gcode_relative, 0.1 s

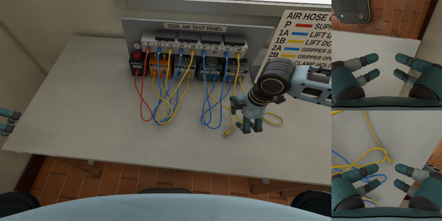R 377 -258 105, 0 0 -100, -99 -13 0, 28, tips 19 -22 109, 19 22 109, -19 22 109, -19 -22 109. L 304 452 191, 0 0 -100, 0 100 0, 28, tips 19 22 109, 19 -22 109, -19 -22 109, -19 22 109. Base. Head 0 60. Camera 119 1 612, 51 0 -86, 0 -100 0

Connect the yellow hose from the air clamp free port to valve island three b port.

T1 G91 G1 X-3.7 Y4.0 Z-8.4 A-0.6 B-0.1 C6.1 S28.2
T2 G91 G1 X0.0 Y0.0 Z0.0 A0.0 B0.0 C0.0 S28.7
